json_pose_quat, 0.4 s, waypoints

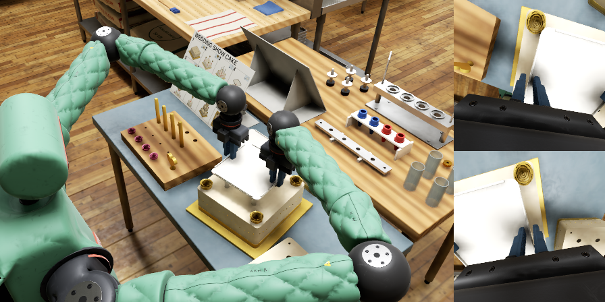R 703 -76 198, 0 0 -100, 22 -97 0, 16. L 662 104 198, 0 0 -100, 22 -97 0, 16. Base. Camera 16 -749 1151, 45 60 -66, 81 -59 1
{"right": {"position": [0.703, -0.076, 0.198], "rotation": [0.002, -0.994, -0.112, 0.001], "gripper": 0.016}, "left": {"position": [0.662, 0.104, 0.198], "rotation": [0.000, 0.994, 0.113, 0.001], "gripper": 0.016}, "base": [0.000, 0.000, 0.000]}

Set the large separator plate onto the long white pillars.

{"right": {"position": [0.701, -0.083, 0.219], "rotation": [0.001, -0.994, -0.113, 0.002]}, "left": {"position": [0.661, 0.099, 0.220], "rotation": [0.000, 0.994, 0.113, 0.000]}}
